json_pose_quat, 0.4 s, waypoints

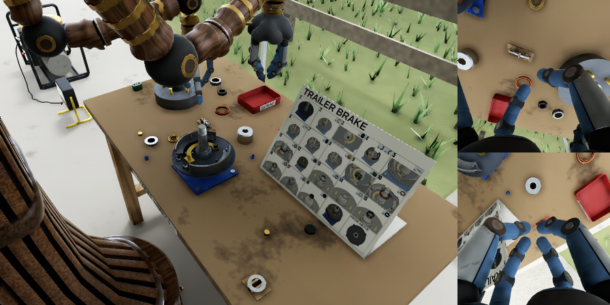R 694 -80 276, -3 1 -100, 100 9 -3, 21, tips 0 -20 179, 21 0 179, 0 20 178, -20 0 179. L 564 142 173, 0 -1 -100, -91 42 0, 23, tips 0 21 179, 146 0 158, 0 -21 179, -143 0 160. Base. Camera 22 -794 797, 45 60 -66, 81 -59 0
{"right": {"position": [0.694, -0.080, 0.276], "rotation": [0.014, -0.676, -0.737, 0.008], "gripper": 0.021, "thumb": [0.000, -0.020, 0.179], "index": [0.021, 0.000, 0.179], "middle": [0.000, 0.020, 0.178], "ring": [-0.020, 0.000, 0.179]}, "left": {"position": [0.564, 0.142, 0.173], "rotation": [0.001, 0.539, -0.842, 0.002], "gripper": 0.023, "thumb": [0.000, 0.021, 0.179], "index": [0.146, 0.000, 0.158], "middle": [0.000, -0.021, 0.179], "ring": [-0.143, 0.000, 0.160]}, "base": [0.000, 0.000, 0.000]}

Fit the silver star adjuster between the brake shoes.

{"right": {"position": [0.777, -0.107, 0.303], "rotation": [-0.002, -0.733, -0.680, 0.000], "ring": [-0.021, 0.000, 0.179]}, "left": {"position": [0.580, 0.101, 0.163], "rotation": [0.001, 0.458, -0.889, 0.002], "index": [0.145, 0.000, 0.158], "ring": [-0.147, 0.000, 0.157]}}
